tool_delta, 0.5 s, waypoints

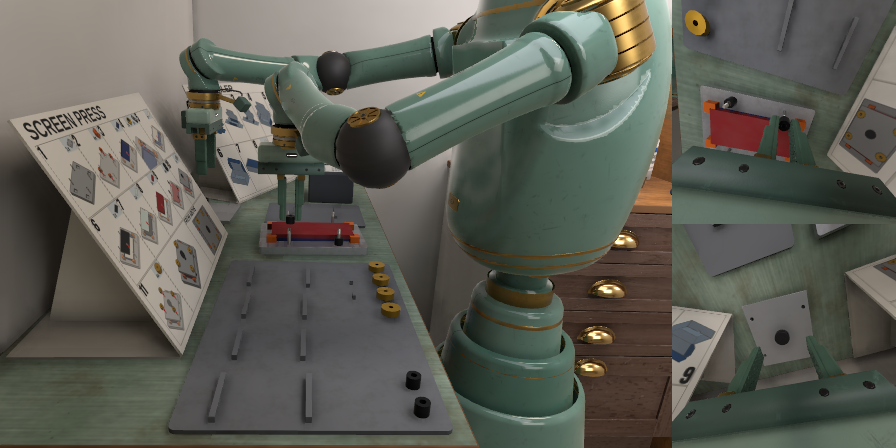R -265 223 1044, 0 100 0, -2 0 -100, 61. L -68 257 841, 1 100 -1, -99 1 -11, 15. Base. Camera 334, 2 31 95, 100 -5 0

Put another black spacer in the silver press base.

R500501500500500499500 L499501507500499500497 B500500500
